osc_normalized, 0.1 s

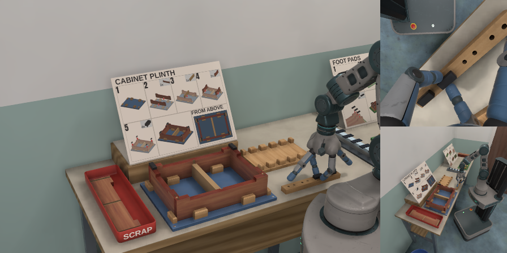R 154 -302 21, 0 1 -100, 68 -73 -1, 15, tips 0 -15 158, 124 0 138, 0 18 158, -124 0 139. Base. Camera 140 1167 885, 28 -85 -44, -95 -31 -1

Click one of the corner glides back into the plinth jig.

[0.000, 0.000, 0.000, 0.000, 0.000, 0.000, 0.88, 0.000, 0.009, -0.002, 0.000, 0.000, 0.000, 0.000, 0.000, 0.000, 0.000, 0.000, 0.000, 0.000, 0.000, 0.000]
